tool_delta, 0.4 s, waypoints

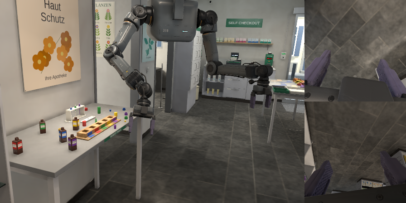R -41 427 1118, -6 87 -49, 98 14 13, 94. L 656 357 1423, 0 100 0, -97 0 -25, 94. Base. Camera 1473, 1 24 97, 100 -3 0

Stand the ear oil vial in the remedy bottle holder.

R554329509497521527500 L500500500 B500500500
